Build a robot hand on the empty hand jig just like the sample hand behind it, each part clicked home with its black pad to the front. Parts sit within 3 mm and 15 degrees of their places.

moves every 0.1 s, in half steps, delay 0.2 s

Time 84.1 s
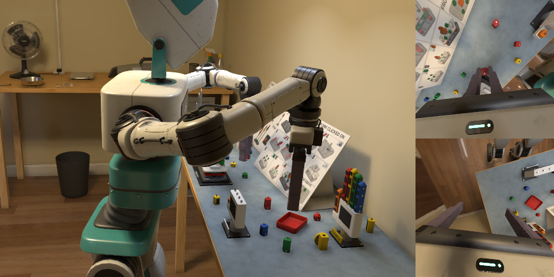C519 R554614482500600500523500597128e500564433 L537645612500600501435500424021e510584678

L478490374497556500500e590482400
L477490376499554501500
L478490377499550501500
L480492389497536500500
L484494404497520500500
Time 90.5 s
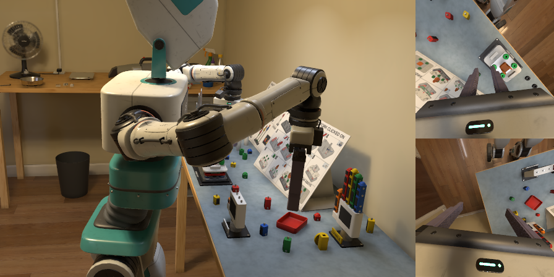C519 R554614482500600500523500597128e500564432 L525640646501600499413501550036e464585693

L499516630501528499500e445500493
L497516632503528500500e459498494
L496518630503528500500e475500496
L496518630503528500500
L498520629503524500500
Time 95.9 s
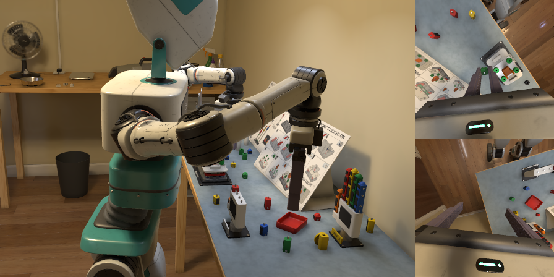C519 R554614482500600500523500597128e500564433 L526641629501600501405500532021e485586690

L504492361497472500500
L503492363499472501500e635484402
L503494363499472501500
L504494364497472500500
L504494364497472500500
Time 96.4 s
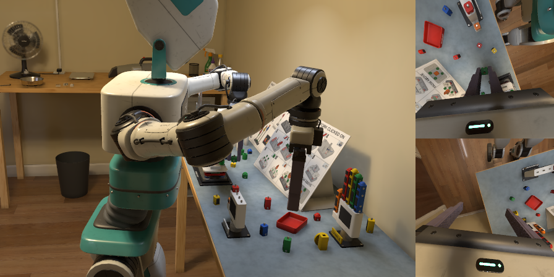C519 R554614482500600500523500597128e500565433 L528639592500600502400500506021e523583666

L503494363497472500500
L503496366497476500500
L504506378497484500500
L502514398497492500500
L501520426497496500500
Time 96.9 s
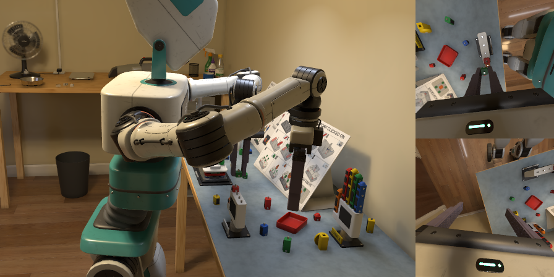C519 R554614481500600500523500597128e500565433 L529638557500600501401500484021e540579630

L501520453
L501512477
L499504493
hold
hold
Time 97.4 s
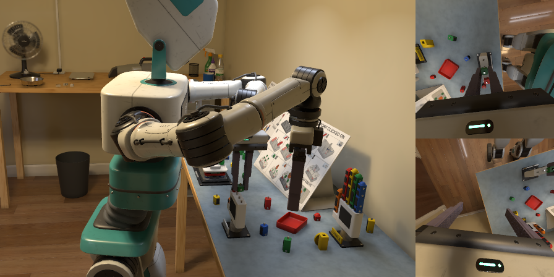C519 R554614482500600500523500597128e500565433 L529641546500600500402500482021e541581620

hold
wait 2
L501512499
L501522499
L500524500
L500520500
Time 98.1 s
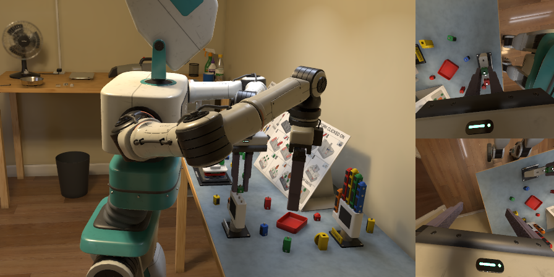C519 R554614482500600500523500597128e500565433 L529644546500600500402500482021e541582620

L500518500
L500516500
L500510500
hold
hold
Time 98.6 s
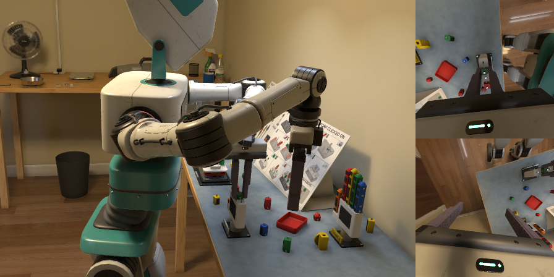C519 R554614482500600500523500597128e500565433 L529648546500600500402500482021e542584620

L500512500
L500516500
L500518500
L500518500
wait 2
L500508500
L500498500
L500496500
hold
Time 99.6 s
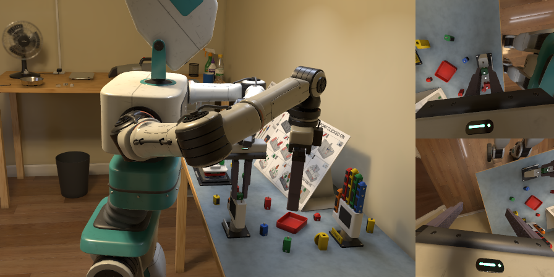C519 R554614481500600500523500597128e500565433 L529648546500600500402500482021e542584620

hold
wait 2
L501498499500500500515
L501500499
hold
hold
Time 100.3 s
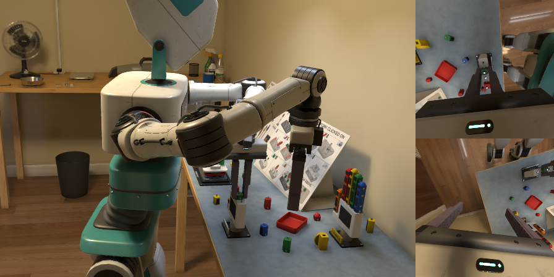C519 R554614482500600500523500597128e500565433 L529648546500600500402500482022e542584620

hold
L499502501
hold
hold
L500500500
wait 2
L500476500
L500452506
L501444531500504500500
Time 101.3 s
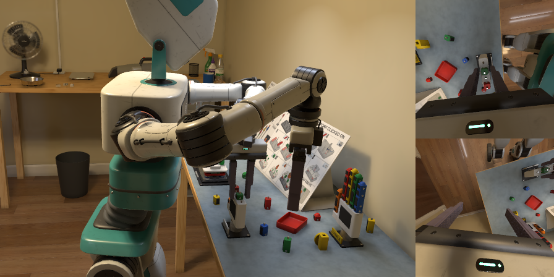C519 R554614482500600500523500597128e500565433 L529648546500600500402500482036e542583620

L501450564500508500500
L502476595500510500500
L504504615500512500500
L503518623501514501500e458518624
L503520626501516501500e443516622
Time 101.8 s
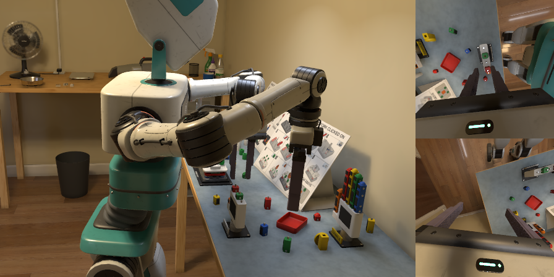C519 R554614482500600500523500597128e500565433 L529637562501600499401500488036e538581640

L503520626501516501500e427516622
L503520626503516500500
L505518625503516500500
L503518623501514501500
L502518625501514501500
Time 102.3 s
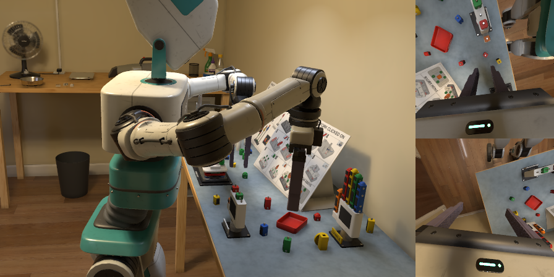C519 R554614482500600500523500597128e500565432 L531642596501600499400501503036e516585673

L503518626503516500500
L505518625503516500500
L505518625503514500500
L505518625503514500500
L503518626501514499500
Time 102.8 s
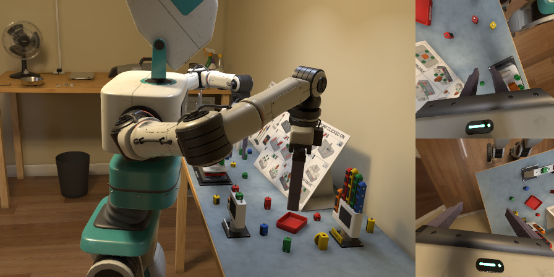C519 R554614482500600500523500597128e500564432 L532647630500600499402500518036e484588691

L503518623501514499500
L503520623503514500500
L505524622503512500500
L504532615500508500500
L502556579
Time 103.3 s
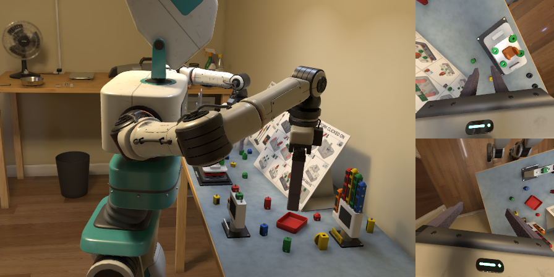C519 R554614482500600500523500597128e500564432 L533652664500600500405500530036e463585693

L502574538503502500500
L502566511
L501544501
L500522500
hold
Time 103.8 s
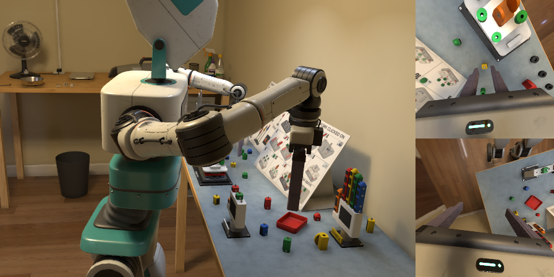C519 R554614482500600500523500597128e500564432 L534667679499600500406499533036e462585693

hold
hold
hold
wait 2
L500510500
L500520500499498499500
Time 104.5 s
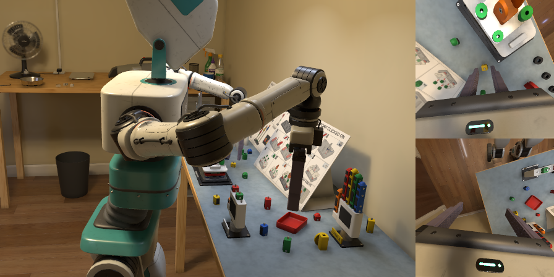C519 R554614482500600500523500597128e500564433 L534669679500600500406500533036e462585693

L500524500
L500522500
L501524499
L500524500
L500514500
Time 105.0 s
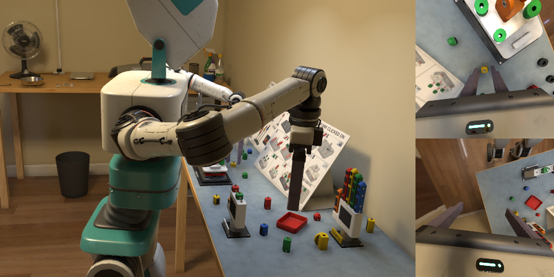C519 R554614482500600500523500597128e500564433 L534675679500600500405500532036e463585693

hold
hold
L500500500500500500464
hold
hold
hold
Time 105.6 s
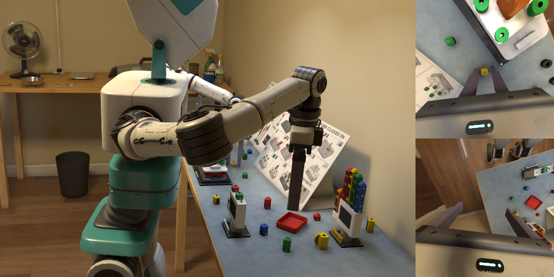C519 R554614482500600500523500597128e500564433 L534677679500600500405501532023e464586693

hold
hold
L500476500
L500448500
L500422500
L500406494
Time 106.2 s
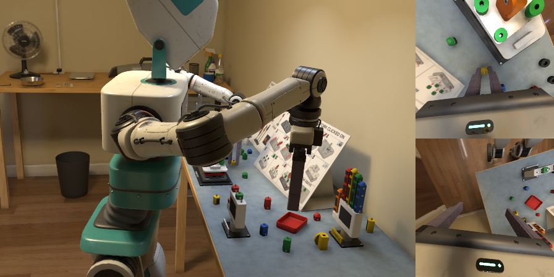C519 R554614482500600500523500597128e500564433 L534671679501600500405501532021e462585693

L498398480501498501500
L498404459501494501500
L497434422499490501500
L496468391499488501500
L497486377499486501500
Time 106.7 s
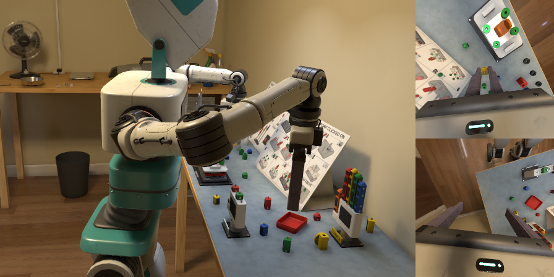C519 R554614482500600500523500597128e500564433 L533647669501600500404501528021e462584693

L495490375499484501500
L495490375499484501500
Re500500500 L497490377499484501500e596514484
L497490377497484500500
L495490378497484500500
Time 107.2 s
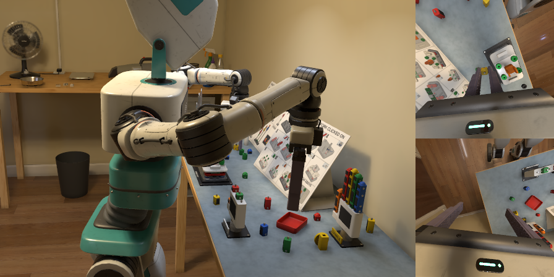C519 R554614482500600500523500597128e500564433 L532644636500600501401500514021e483588691

L494490376499484501500
L497488377500484500500
L497490377499484499500e618496416
L494490376497484500500e606486405
Re500498500 L494488376497486500500e593470397
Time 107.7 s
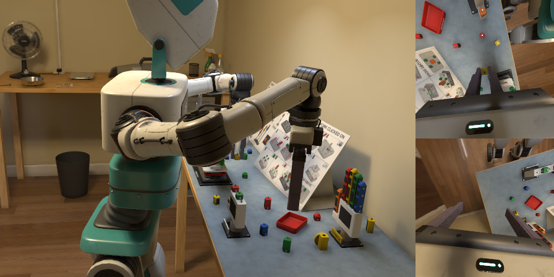C519 R554614482500600500523500597128e500565433 L530641602501600501400501499021e516590673

L497488377497486500500e579460391
L497490377497484500500
L495492378497484500500
L496498391497490500500
L496502406497494500500
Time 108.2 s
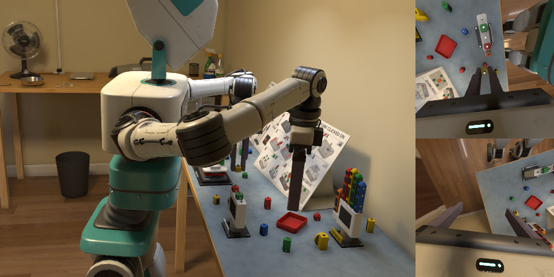C519 R554614482500600500523500597128e500565433 L528638569500600501401500485021e537582642

L498506432
L501508456
L503506479
hold
L500500500
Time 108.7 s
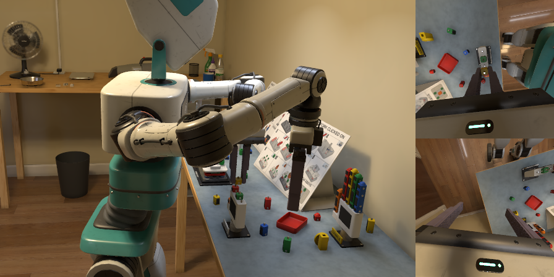C519 R554614482500600500523500597128e500565433 L528639552500600500402500482021e541582625

hold
hold
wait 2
L500520500
L500538500501498501500
L500536500
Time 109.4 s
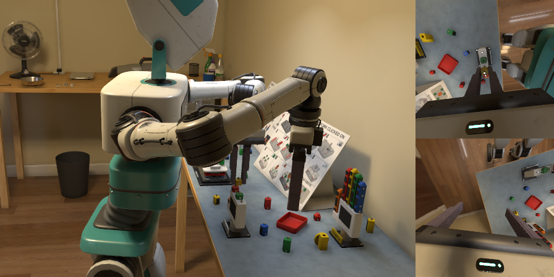C519 R554614482500600500523500597128e500565433 L528641552500600500402500482021e541583626

L500524500500500500500
L500518500
L500516500
L500510500
hold
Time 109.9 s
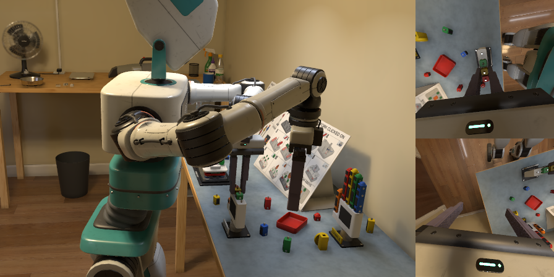C519 R554614482500600500523500597128e500565433 L528648552500600500402500482021e541586626

hold
L500510500
L500516500
L500518500
L500518500
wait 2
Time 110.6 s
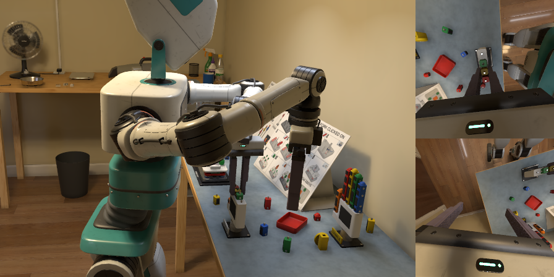C519 R554614482500600500523500597128e500565433 L528648552500600500402500482021e541587626

L500508500
L500498500
L500496500
hold
hold
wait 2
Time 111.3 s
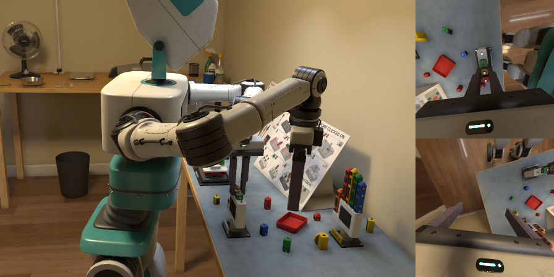C519 R554614482500600500523500597128e500565433 L528648552500600500402500482021e541587626

L500498500500500500515
L500500500
hold
hold
hold
hold
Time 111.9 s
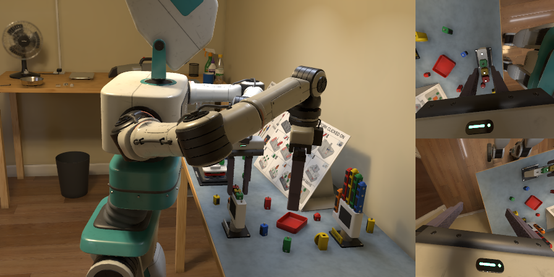C519 R554614482500600500523500597128e500565433 L528648552500600500402500482036e541587626

hold
L500478500
L504456504
L517448522500504500500
L536456543500508500500
L555488564501510501500
L565522578501512501500
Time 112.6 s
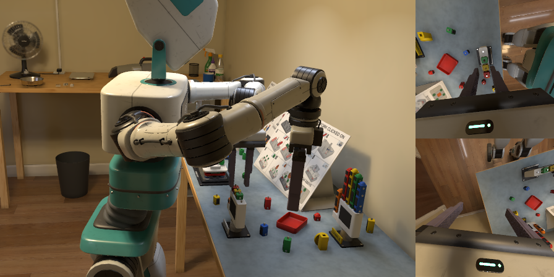C519 R554614481500600500523500597128e500565433 L530639555500600500401500484036e540582631

L569542583500514500500
L568548581501514499500
L567552580501512499500
L563554575501510499500
L548564559501508499500
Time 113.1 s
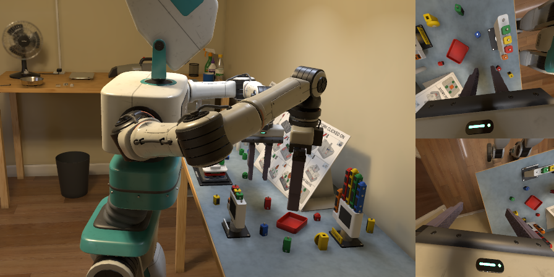C519 R554614482500600500523500597128e500565433 L548647576500600500400500496036e533589651

L531568537
L515556516
L504538504
L500520500
hold
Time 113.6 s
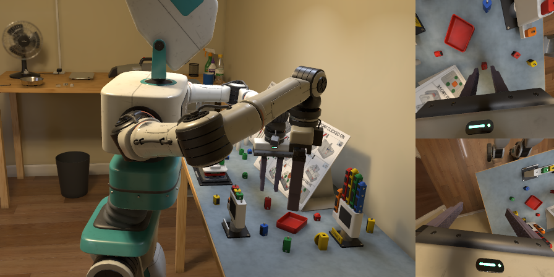C519 R554614482500600500523500597128e500565433 L558663588500600501400500500036e529596657

hold
hold
hold
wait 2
L501512499499502501500
L501524499
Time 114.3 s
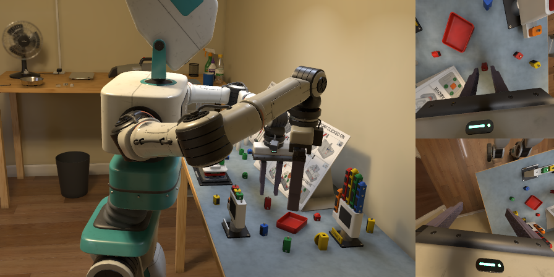C519 R554614482500600500523500597128e500565433 L558664588500600501400500500036e529596657

L500530500497502500500
L500528500e496508504
L500528500e500504497
L500524500
L500514500
